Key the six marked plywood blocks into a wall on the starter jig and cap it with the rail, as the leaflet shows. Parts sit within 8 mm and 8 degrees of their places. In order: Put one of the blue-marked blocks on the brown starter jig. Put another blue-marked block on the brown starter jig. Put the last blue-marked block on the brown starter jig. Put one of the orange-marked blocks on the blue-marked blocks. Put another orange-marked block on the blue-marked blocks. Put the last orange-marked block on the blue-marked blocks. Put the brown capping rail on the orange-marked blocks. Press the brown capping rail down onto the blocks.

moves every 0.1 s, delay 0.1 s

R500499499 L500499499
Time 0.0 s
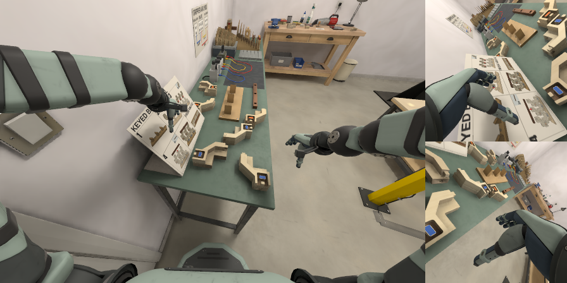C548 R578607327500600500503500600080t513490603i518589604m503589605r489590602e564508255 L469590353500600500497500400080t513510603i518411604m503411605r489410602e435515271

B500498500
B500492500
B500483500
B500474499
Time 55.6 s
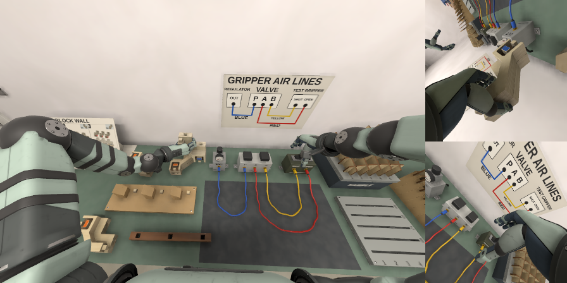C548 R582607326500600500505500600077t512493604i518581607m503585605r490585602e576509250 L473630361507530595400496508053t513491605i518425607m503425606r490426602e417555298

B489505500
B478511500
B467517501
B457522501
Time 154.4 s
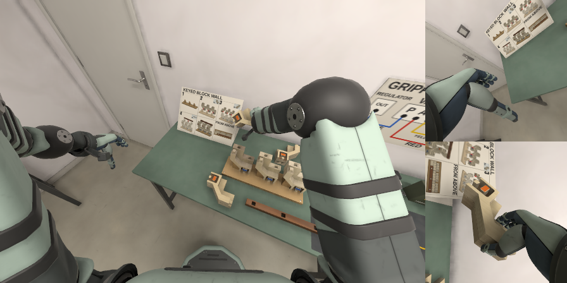C548 R560615382551576541470471591054t512511605i518577606m504578605r490578602e544534290 L423603324500600500497500400079t513507604i517415605m503415606r489414602e459511266

R494493494504490490500e505497499
R494493494504490490500
R493493493504490490500e502498499
R492494492504491490500t505542484r499493501e506498500
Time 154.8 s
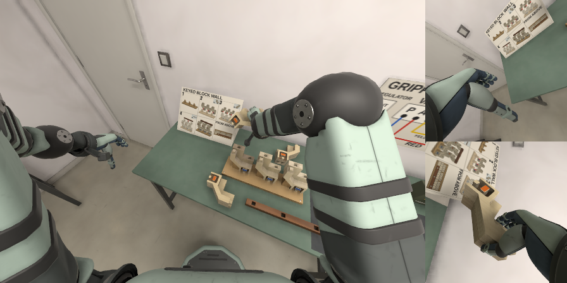C548 R557612380555565553452472583054t512511605i518577606m504578605r490578602e545532288 L423603324500600500497500400079t513507604i517415605m503415606r489414602e459511266

R492494493504491490500
R494494493504490490500
R495493492504490490500e501498498
R494493492505490490500r500495500e506497499
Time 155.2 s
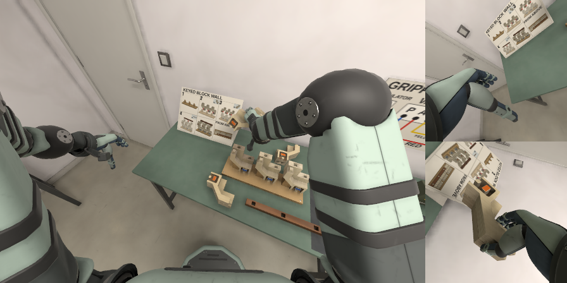C548 R554610378556553564437477574053t513511605i518577606m504577605r489578602e545530287 L423603324500600500497500400079t513507604i517415605m503415606r489414602e459511266

R494494492505490490500
R495495493504491490500e503499500
R495496493504490490500e506500500
R494495494504490490500e502500500
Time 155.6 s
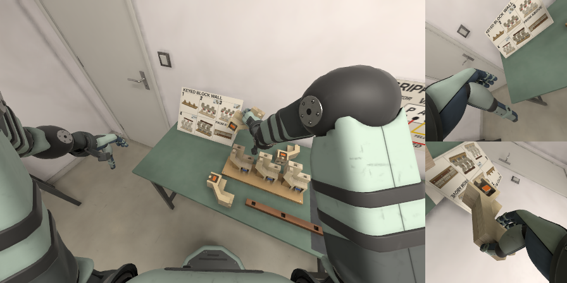C548 R551607376553540574424484563053t513511605i518577606m504577605r490578602e546529286 L423603324500600500497500400079t513507604i517415605m503415606r489414602e459511266

R494496493504490490500e499500500
R493495494504490490500e501501501
R494496494504490490500e503502502
R496495495504492491500e504502503
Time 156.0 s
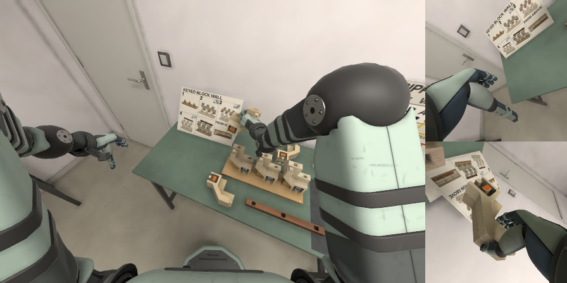C548 R548605374547528584414494550053t513511605i518577606m504577605r490578602e546529286 L423603324500600500497500400079t513507604i517415605m503415606r489414602e459511266

R497496496503493493500
R497497497502495495500e500502502
R498497497502496497500
R499498497501498499500e504501502
